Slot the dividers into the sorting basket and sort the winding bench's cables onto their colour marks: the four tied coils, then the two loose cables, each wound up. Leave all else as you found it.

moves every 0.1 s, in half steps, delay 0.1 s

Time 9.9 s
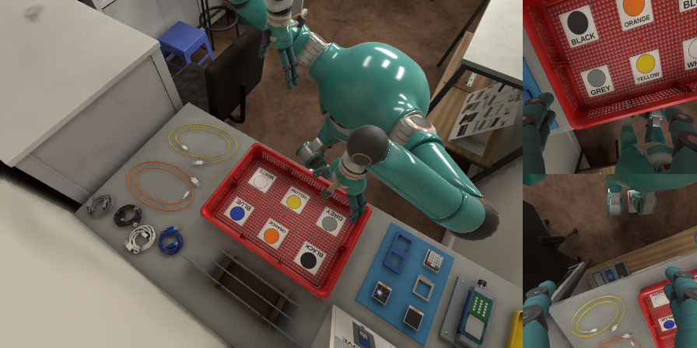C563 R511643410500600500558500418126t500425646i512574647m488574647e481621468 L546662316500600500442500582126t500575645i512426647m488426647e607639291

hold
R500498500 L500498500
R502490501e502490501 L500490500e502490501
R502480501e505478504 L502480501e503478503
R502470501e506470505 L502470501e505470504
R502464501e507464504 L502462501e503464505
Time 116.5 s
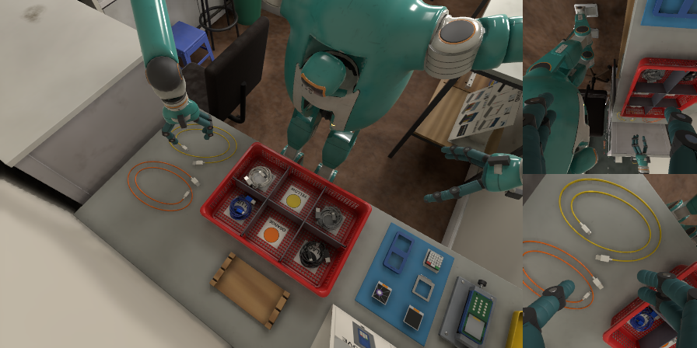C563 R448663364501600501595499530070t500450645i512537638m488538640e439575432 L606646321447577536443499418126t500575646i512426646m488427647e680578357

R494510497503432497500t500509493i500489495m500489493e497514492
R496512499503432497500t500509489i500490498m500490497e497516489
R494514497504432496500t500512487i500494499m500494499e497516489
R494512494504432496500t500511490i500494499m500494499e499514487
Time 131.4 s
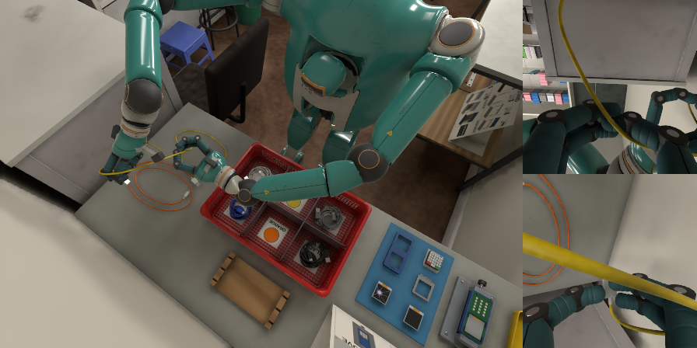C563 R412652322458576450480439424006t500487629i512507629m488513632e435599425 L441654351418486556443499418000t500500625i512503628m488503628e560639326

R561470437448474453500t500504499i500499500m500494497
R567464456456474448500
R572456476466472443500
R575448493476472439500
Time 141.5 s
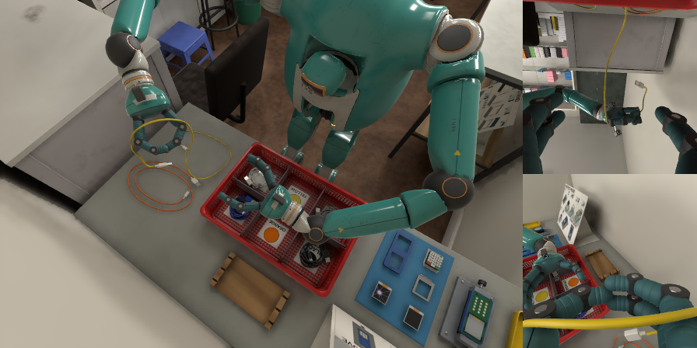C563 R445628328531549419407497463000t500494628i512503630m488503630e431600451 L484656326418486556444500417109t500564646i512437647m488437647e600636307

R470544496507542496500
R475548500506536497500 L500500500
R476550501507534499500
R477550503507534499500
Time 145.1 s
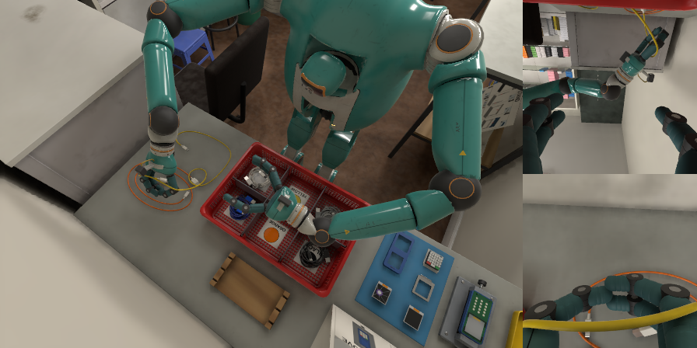C563 R422684327475584451411500546000t500494628i512503630m488503630e434618428 L487656325418486556443499418109t500564646i512437647m488437647e602636306

R487536487540494483500
R499522496544492482500
R504508504541492482500
R504500507525496489500
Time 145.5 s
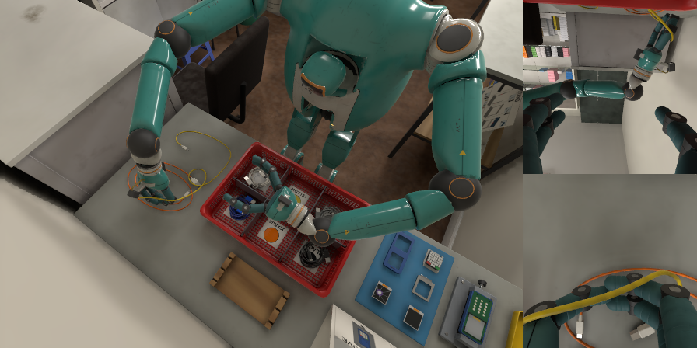C563 R421692325492598480408500540000t500494628i512503630m488503630e445620406 L487656325418486556443499418109t500564646i512437647m488437647e602636306

R500500500499500501500
hold
hold
hold
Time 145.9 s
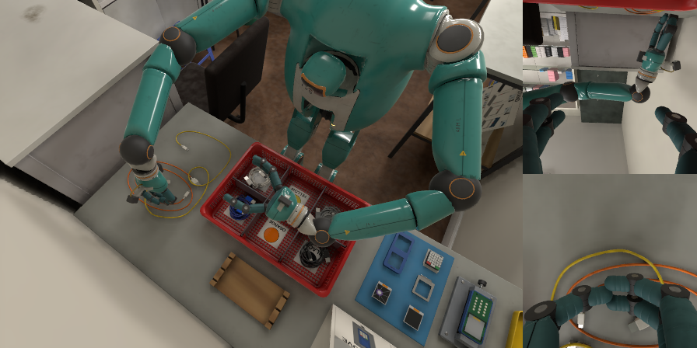C563 R421692326493598483408500539000t500494628i512503630m488503630e445620406 L487656325418486556443499418109t500564646i512437647m488437647e602636306

hold
hold
hold
hold
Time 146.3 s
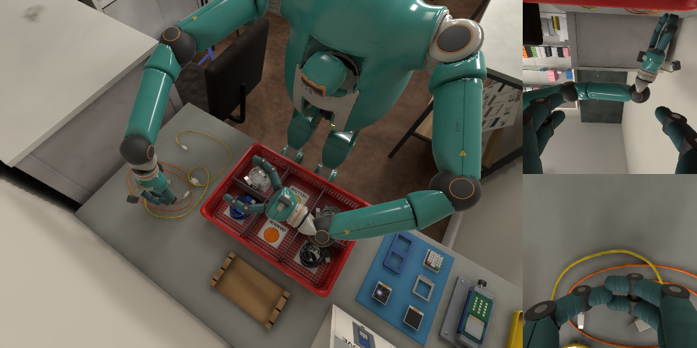C563 R421692325493598483408500539000t500494628i512503630m488503630e445620406 L487656325418486556443499418109t500564646i512437647m488437647e602636306

R500500503506500497500
R500498503510500496500
hold
hold
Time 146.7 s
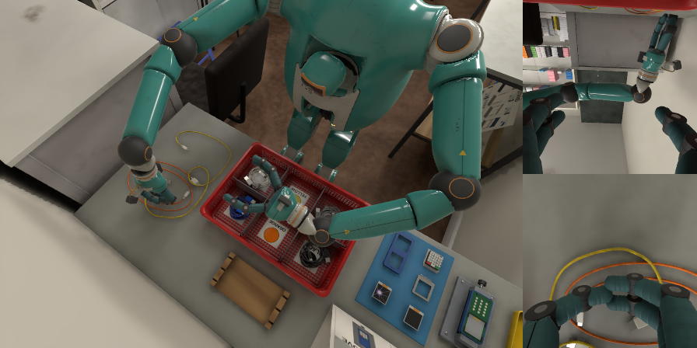C563 R421692326494599486408500539000t500494628i512503630m488503630e446620404 L487656325418486556443499418109t500564646i512437647m488437647e602636306

R501500501
hold
hold
hold
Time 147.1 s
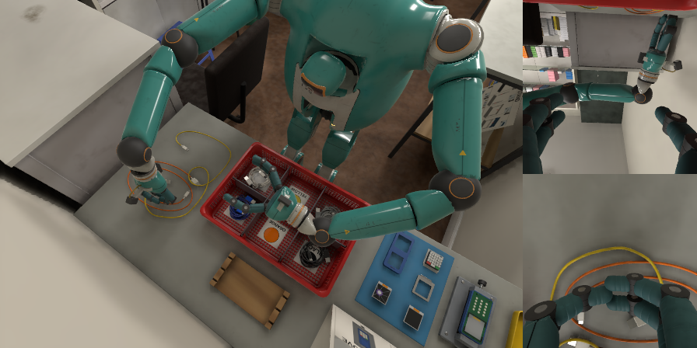C563 R421692326494599487408500539000t500494628i512503630m488503630e446620404 L487656325418486556443499418109t500564646i512437647m488437647e602636306

hold
R500502500
R500504500
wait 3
R499492510506472500500t500501500i500500499m500500499
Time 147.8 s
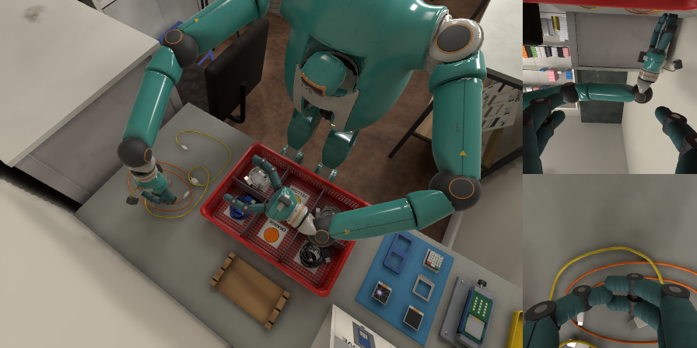C563 R421692326494599487408500539000t500494628i512503630m488503630e447620404 L487656325418486556443499418109t500564646i512437647m488437647e602636306

R496484518508446500500t500494501i500507501m500507501
R494480523510434501500t500487502i500514501m500514501
R496480524510428501500t500485503i500515501m500515501
R496480524511426500500t500489501i500512501m500512501
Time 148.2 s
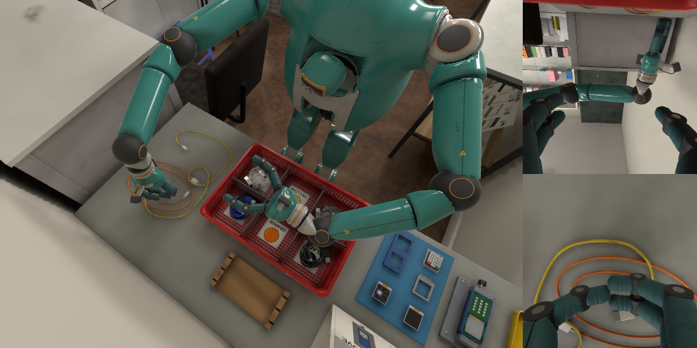C563 R420690329497600491400498508002t500489629i512508630m488508630e446619405 L487656325418486556443499418109t500564646i512437647m488437647e602636306

R497482525511426500500
R498488524508426503500i500503500m500503500e491484511
R497494523504426504500e486486520
R494502523500426503500
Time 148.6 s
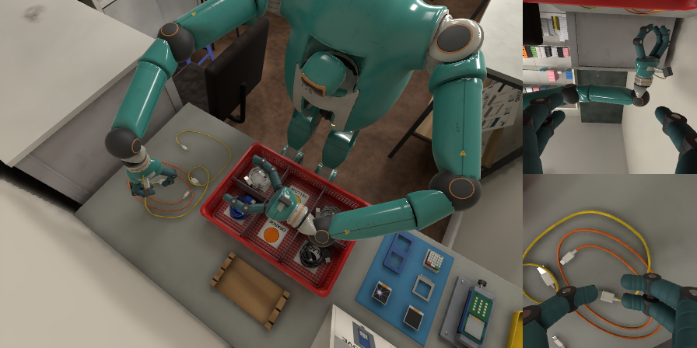C563 R420686335500600497411498455024t500479630i512520631m488520631e444617406 L487656325418486556443499418109t500564646i512437647m488437647e602636307

R494510523497426503500
R494510523494426503500t500501500
R494508523494426503500
R494510523494428503500
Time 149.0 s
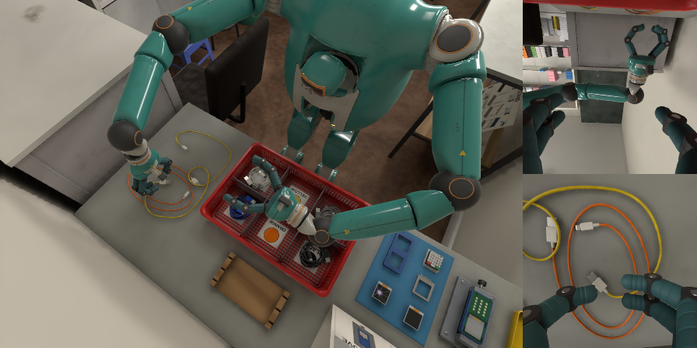C563 R419687340499600495454495411024t500479630i512520631m488520631e439617415 L487656325418486556443499418109t500564646i512437647m488437647e602636307

R494510520493428504500e484498532
R494510520494438503500
R496506516497452503500
R500504508499474501500
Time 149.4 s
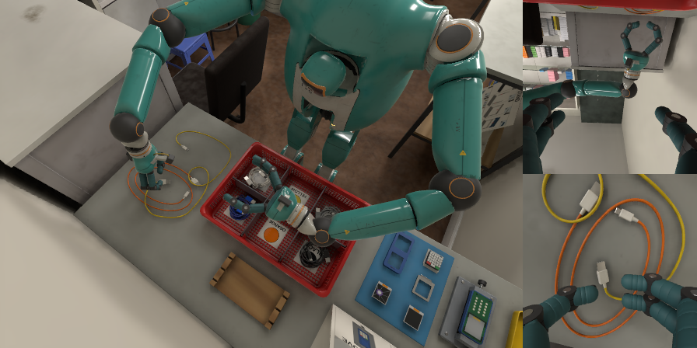C563 R417689344500599490501490401024t500479630i512520631m488520631e436617422 L487656325418486556443499418109t500564646i512437647m488437647e602636307

R500502503
hold
hold
R500518500506502500500
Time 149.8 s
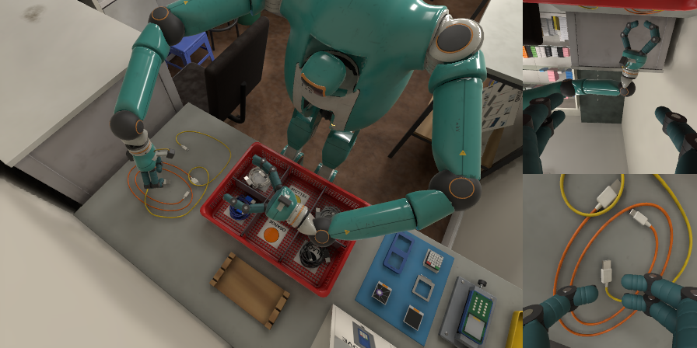C563 R417690345500599489508490401024t500479630i512520631m488520631e436617422 L487656325418486556443499418109t500564646i512437647m488437647e602636307

R500536503510504499500
R500540503510504499500
R497532500508504500500
R499524499
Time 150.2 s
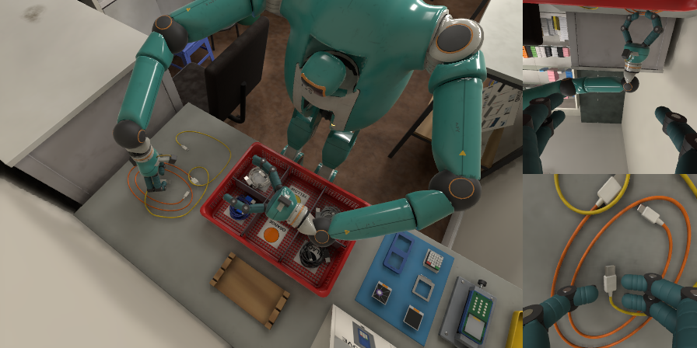C563 R417697346501600496506496400024t500479630i512520631m488520631e439621417 L487656325418486556443499418109t500564646i512437647m488437647e602636307

R500522500501502501500
R500520503
R501518501
R500510500
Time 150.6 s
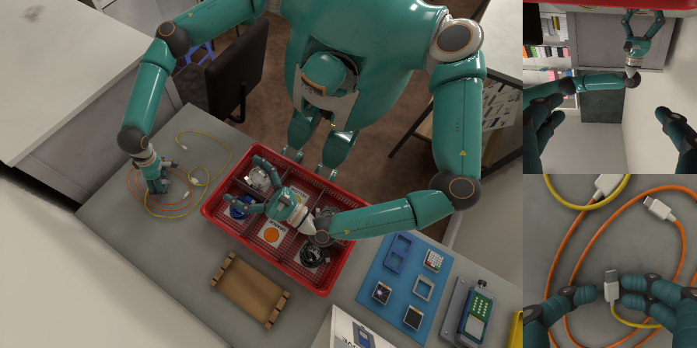C563 R417701346500600497505497400024t500479630i512520631m488520631e440623416 L487656325418486556443499418109t500564646i512437647m488437647e602636307

hold
hold
Rt500504500i500495500m500495500
hold
Ri500495500m500495500
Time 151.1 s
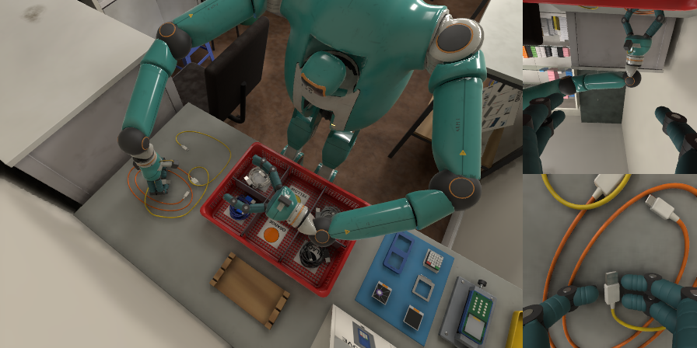C563 R417701346500600497505497400022t500480629i512519631m488519631e440624416 L487656325418486556443499418109t500564646i512437647m488437647e602636307

Rt500503501i500495500m500495500
Ri500495500m500495500
Rt500498501i500495500m500499500
R500504500t500500499i500499499m500499499
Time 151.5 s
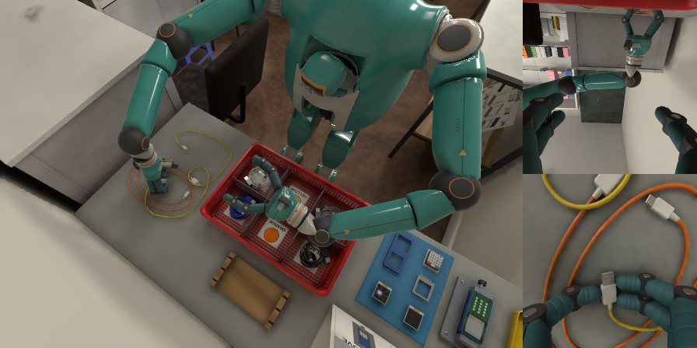C563 R417701346500600497505497400014t500483630i512514631m488514631e440624416 L487656325418486556443499418109t500564646i512437647m488437647e602636307

Rt500502498i500499498m500498498
R500504500t500505498i500498498m500497498
Rt500504498
Rt500505499i500496499m500496499
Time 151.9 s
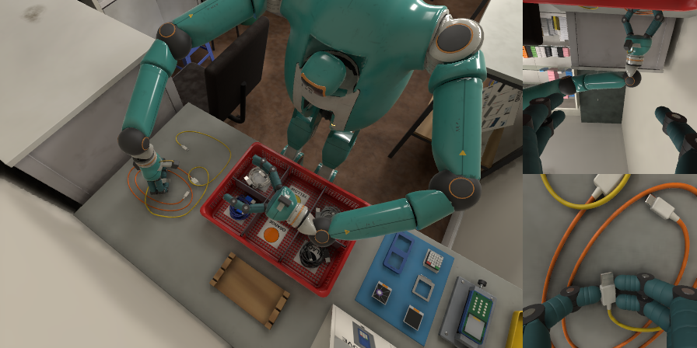C563 R417702346500600497505497400013t500483628i512513630m488513630e440624416 L487656325418486556443499418109t500564646i512437647m488437647e602636307

hold
R500504500
hold
R500504500501500499500
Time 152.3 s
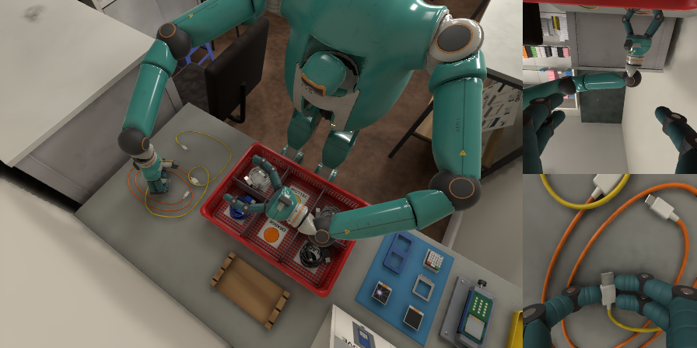C563 R417702346500600497505497400012t500484629i512513630m488513630e440624416 L487656325418486556443499418109t500564646i512437647m488437647e602636307

hold
hold
hold
R500488500
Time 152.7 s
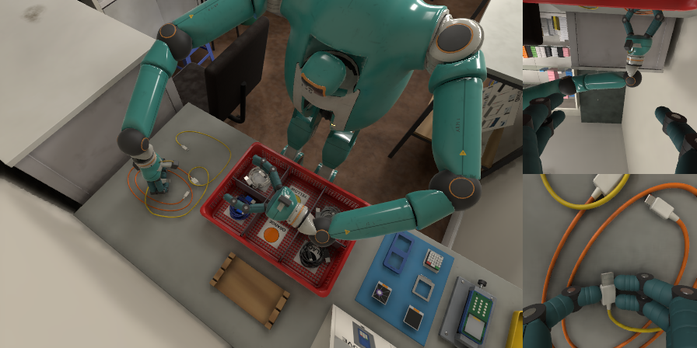C563 R417702346501600498505498400012t500484629i512513630m488513630e440624415 L487656325418486556443499418109t500564646i512437647m488437647e602636307

R499470501t500504499
R499444501
R501428501t500503499i500497499m500497499
R503418500t500502499i500498499m500498499
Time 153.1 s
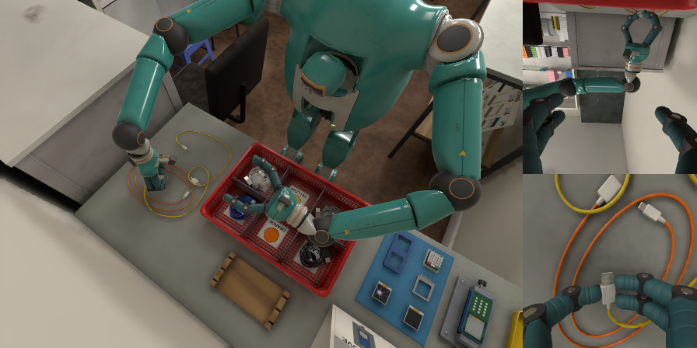C563 R417693346500600497505497400012t500484629i512513631m488513630e439621417 L487656325418486556443499418109t500564646i512437647m488437647e602636306

R503416500500502497500
R510414499499504493500
R521412496496506487500e493458510
R534412492493510479500e494460508
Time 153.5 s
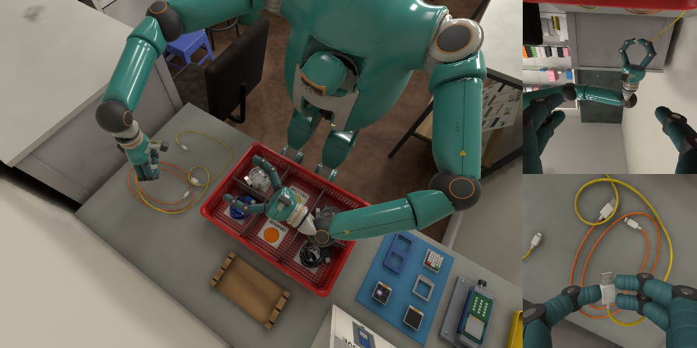C563 R419675346504600496503496400012t500483630i512513631m488513631e437612419 L487656325418486556443499418109t500564646i512437647m488437647e602636307

R544414487492514472500
R551418483489516466500
R555420485489518463500t500503498
R558420485487518462500
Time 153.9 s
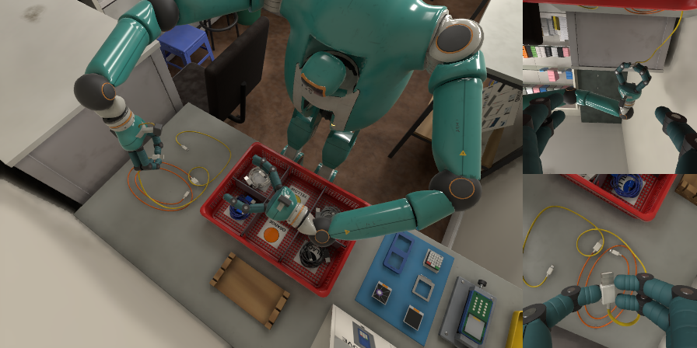C563 R431654342527595486488489401012t500483630i512513631m488513631e436605422 L487656325418486556443499418109t500564646i512437647m488437647e602636306

R561420482487518462500
R559422483487518462500
R557422486487520462500t500503498i500497499e494492520
R557424486487520462500e494494523
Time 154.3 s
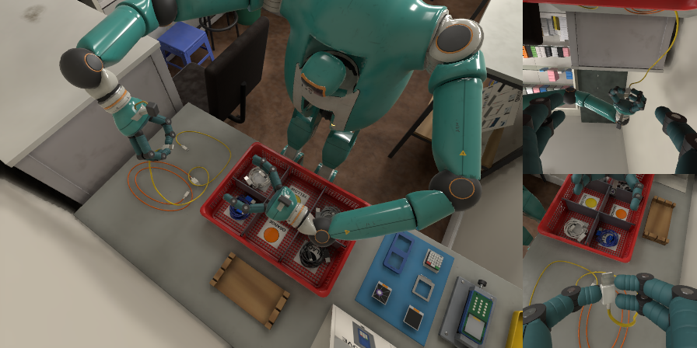C563 R443639339546585474473485405012t500483629i512513631m488513631e435604424 L487656325418486556443499418109t500564646i512437647m488437647e602636306

R561426485487518462500e493500521
R561430485487516462500e493506521
R555434485487516465500
R542442489490514473500
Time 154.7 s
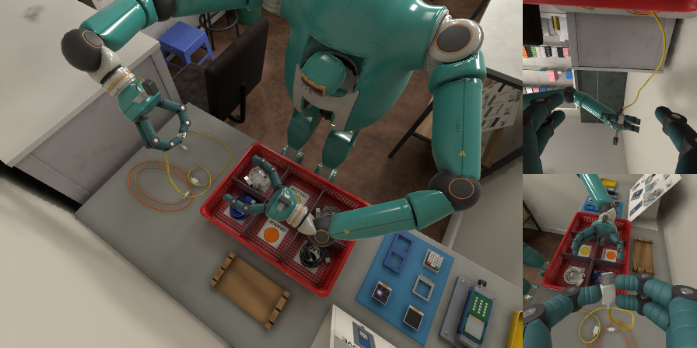C563 R456623335563567460457486411012t500483629i512513631m488513631e433603429 L487656325418486556443500418109t500564646i512437647m488437647e602636306

R528462492494510480500
R514480494t500503499i500498499
Rt500502499
R500500500499500499500
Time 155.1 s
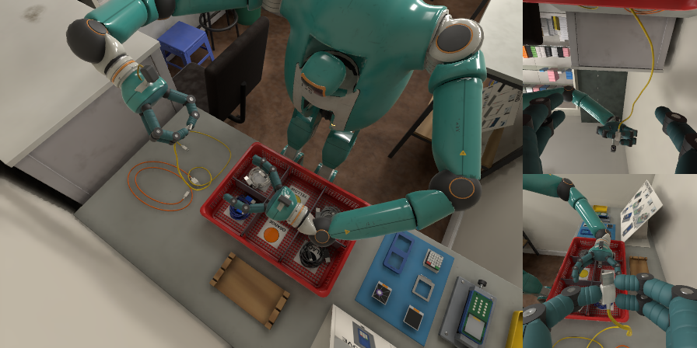C563 R461615333567558453450489414012t500483629i512513631m488513631e433604431 L487656325418486556443499418109t500564646i512437647m488437647e602636306

hold
Rm500499500
hold
Re500480503
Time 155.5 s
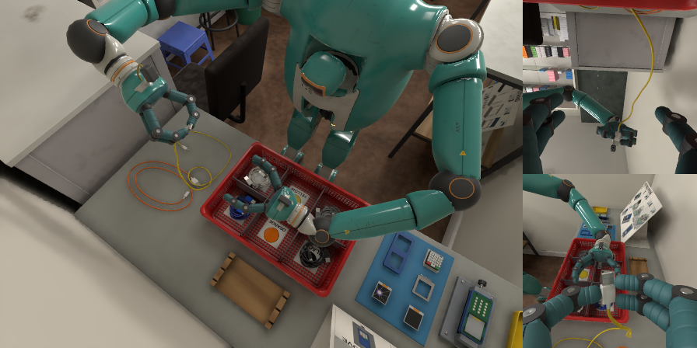C563 R461615333567557453450488414012t500483629i512513631m488513631e433604432 L487656325418486556443499418109t500564646i512437647m488437647e602636306

Re500464508
R500498500e501456510
Re503460506
Re504458507
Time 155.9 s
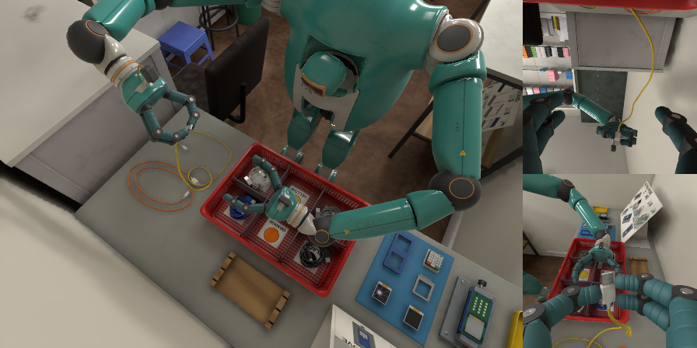C563 R461615333568557453450489414012t500483629i512513631m488513631e433598433 L487656325418486556443499418109t500564646i512437647m488437647e602636307

Re506460506
Re506462503
Re507462501
Re508464500
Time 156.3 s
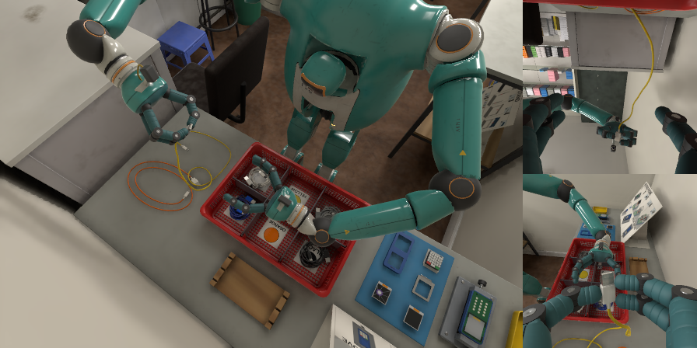C563 R461615333568557453450488414012t500483629i512513631m488513631e434590434 L487656325418486556443499418109t500564646i512437647m488437647e602636307

Re510462499
Re511462497
Re510470496
hold
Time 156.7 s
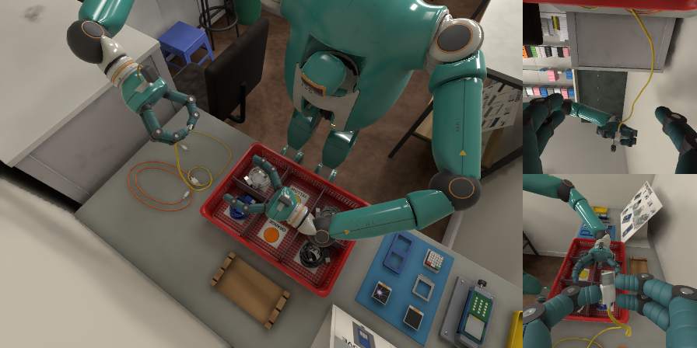C563 R461615333568557453450488414012t500483629i512513631m488513631e437580434 L487656325418486556443499418109t500564646i512437647m488437647e602636307

hold
hold
hold
hold
L476498496500488500500t500494500i500505500m500505500
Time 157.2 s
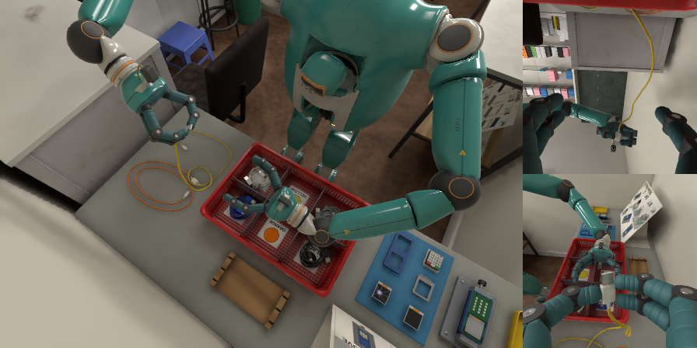C563 R461615333568557453450488414012t500483629i512513631m488513631e437580434 L487656325418486556443499418109t500564646i512437647m488437647e602636307

L449500491500474500500t500488500i500512500m500511500
L424504488500464500500m500511500
Rm500498499 L410506486500458500500t500492500i500511500m500511500
L407502494500462500500t500496500i500511499m500511499
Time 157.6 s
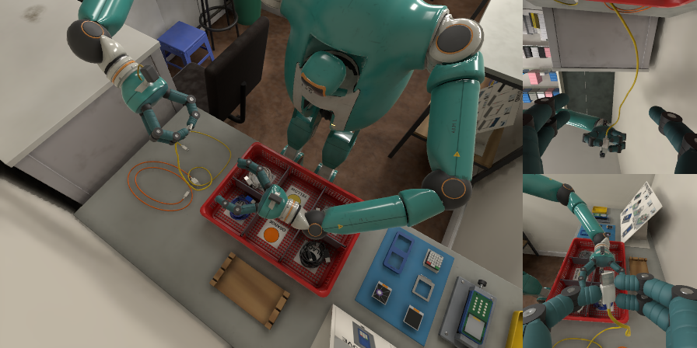C563 R461615333567557453450488414012t500483629i512513631m488513631e437580434 L474656323409486539460499408089t500553646i512447647m488447647e597644311

L407496502500470500500t500496500i500505500m500504500
L411490510500482500500t500495500i500505500m500505500
L417490515t500497499i500501500m500501500
L421490520t500495500i500509500m500509500
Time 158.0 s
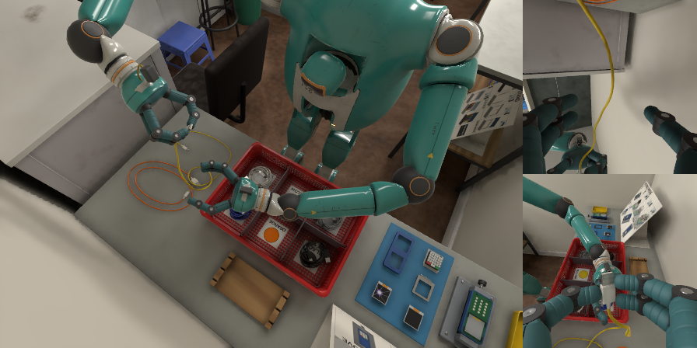C563 R461615333567557453450488414012t500483629i512513631m488513631e437580434 L457656323404486523477500403078t500549646i512454646m488454647e586649317

L426492520t500500499i500502499m500502499
L439492515t500497499
L455494511t500489500i500507499m500507499
R500500500 L476498504t500498499i500498499m500499499
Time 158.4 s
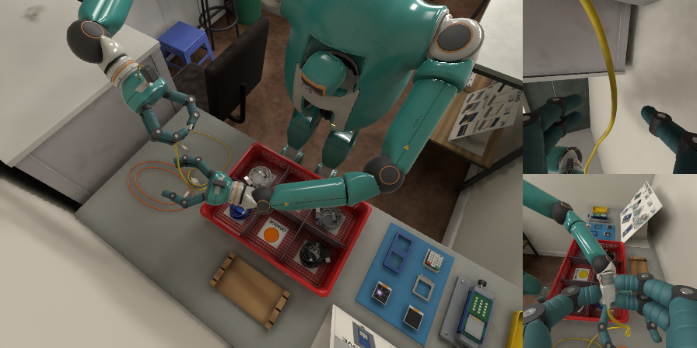C563 R461615333567557453450488414012t500483629i512513631m488513631e437580434 L441653327404486522477499403071t500546645i512459646m488458646e570647323

L493500501
hold
hold
hold
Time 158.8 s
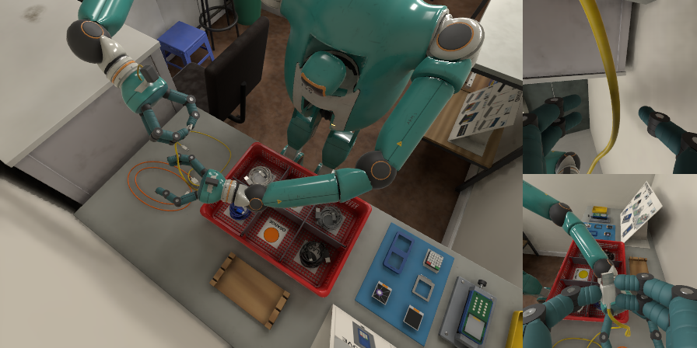C563 R461615333567557453450488414012t500483629i512513631m488513631e437580434 L438653327404486522478499403068t500544644i512458645m488458645e567646325

hold
L500502500
L500504500
hold
hold
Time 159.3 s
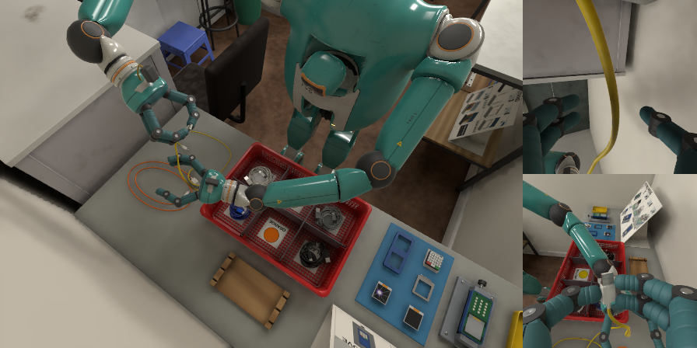C563 R461615333567557453450488414012t500483629i512513631m488513631e437580434 L438654327404486522478499403070t500544644i512457645m488457645e567646325

hold
L501500504500502500500t500495494i500505493m500505493
L501500510500506500500
L501498518500510500500t500495493i500505493m500504493
L503498525500512500500t500497494i500504493m500504493
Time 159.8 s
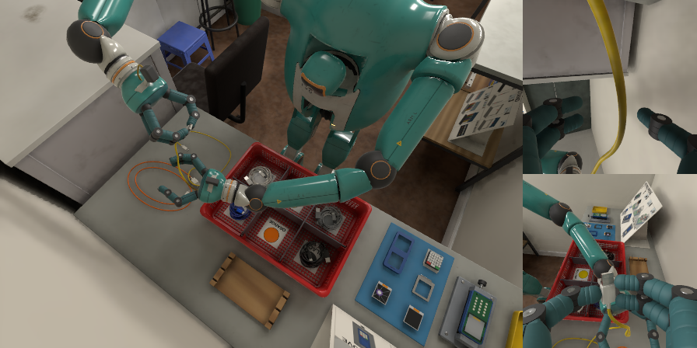C563 R461615333567557453450488414012t500483629i512513631m488513631e437580434 L439654330405486526474499404059t500539639i512462638m488463639e567645325

L504500535500516500500t500498496i500505493m500504493
L505500545500522500500t500498497i500505494m500505494
L504498550500524500500t500498497i500505496m500505496e483476497
L505498551500524500500t500497496i500505498m500505498
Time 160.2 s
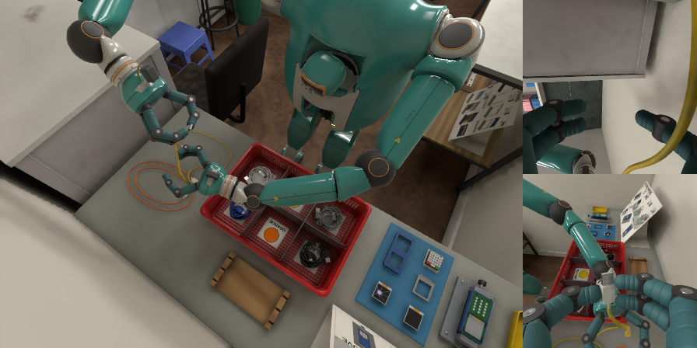C563 R461615333567557453450488414012t500483629i512513631m488513631e437580434 L440653337408486537462500407051t500536634i512468632m488468632e565643324

L504500550500524500500t500497496
L504502547500524500500t500497497i500505500m500505500
L504502538500520500500t500496499i500505500m500505500
L503504528499514499500t500496500i500505500m500505500
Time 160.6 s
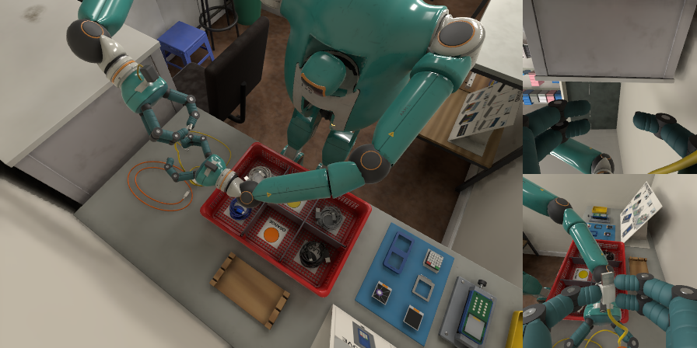C563 R461615333567557453450488414012t500483629i512513631m488513631e437580434 L441654348416486553447500415043t500533629i512473630m488473631e561639325

L501500516i500505500m500505500
L501500504500502500500t500494500i500505500m500505500
Li500505500m500505500
Lt500495500i500505500m500505500
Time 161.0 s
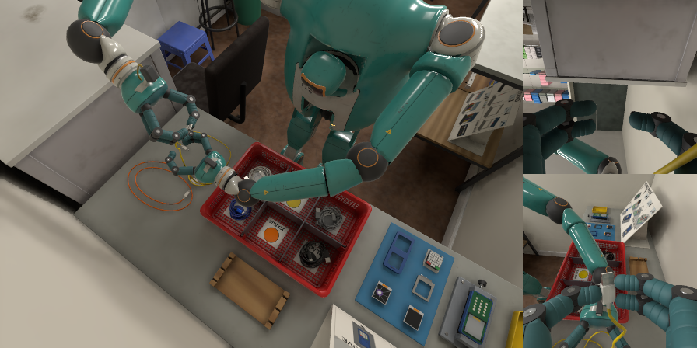C563 R461615333567557453450488414012t500483629i512513631m488513631e437580434 L441654351419486556443499418032t500528630i512479630m488478631e559638326

Lt500496500i500505500m500505500
Lt500496500i500505500m500505500
Lt500496500i500505500m500505500
Lt500495500i500505500m500505500
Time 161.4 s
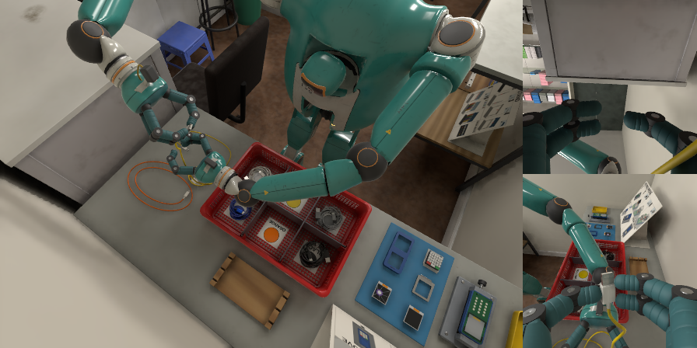C563 R461615333567557453450488414012t500483629i512513631m488513631e437580434 L441654351419486556443500418021t500523630i512484630m488484631e559638326

Lt500495500i500505500m500505500
Lt500495500i500505500m500505500
Lt500495500i500505500m500505500
Lt500495500i500505500m500505500
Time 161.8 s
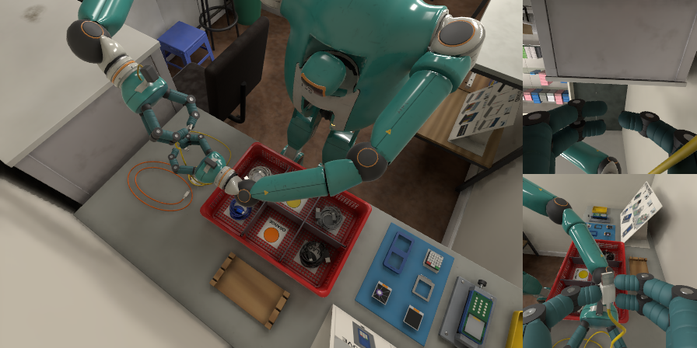C563 R461615333567557453450488414012t500483629i512513631m488513631e437580434 L441654351419486556443500418010t500517630i512490630m488490631e559638326

Lt500495499i500505500m500505500
Lt500495499i500505500m500505500
Rm500497498 Lt500495500i500505500m500505500
R500502503 Lt500495500i500505500m500505500
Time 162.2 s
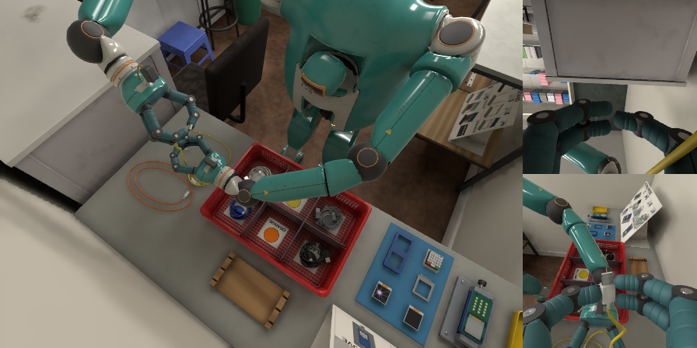C563 R461615333567557453450488414012t500483629i512513631m488513631e437580434 L441654351419486556443500418000t500511629i512496631m488496631e559638326

R503506506499498499500 Lt500496500i500504500m500504500
R507516513499494496500e490524507 Lt500495500
R515528527503490492500e486542511 Lt500495500
R522546548511484486500e483556517 Lt500495499
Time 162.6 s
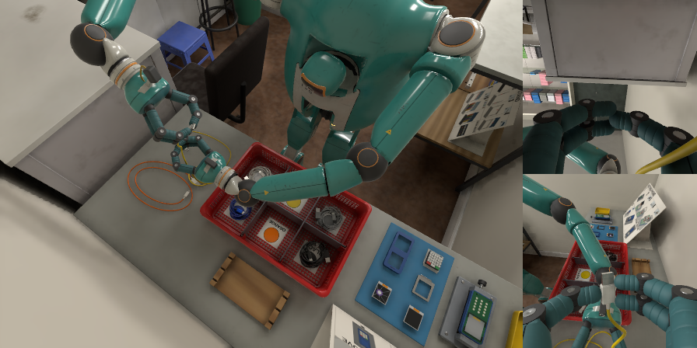C563 R462618335570555455452489413012t500483629i512513631m488513630e436582435 L441654351419486556443500418000t500508630i512498631m488498631e559638326

R534558571520476483500e483566520 Lt500494499
R543582595533470479500t500503499e482584518 Lt500495496i500505497m500505497
R549592612544466485500e486590517 Lt500489491i500510493m500511493
R543600620554462497500i500497499e493572507 Lt500483485i500516489m500516489
